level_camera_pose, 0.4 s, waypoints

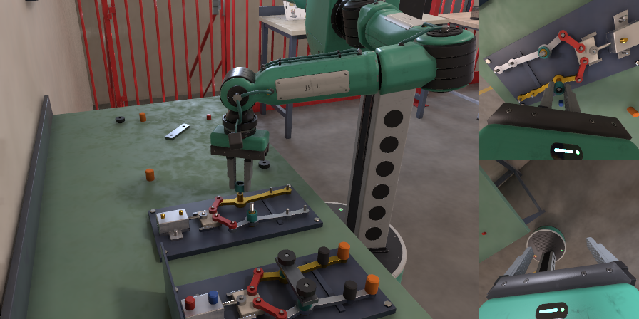R -87 253 1712, 1 100 0, 3 0 100, 110. L -1 469 779, 0 100 0, -97 0 26, 21. Base. Camera 1397, 0 47 88, 100 0 0
R478563678501600500503500600110 L500617445500600500403500526021 B500500500

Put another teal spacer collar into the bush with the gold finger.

L500620445500600500403500526000
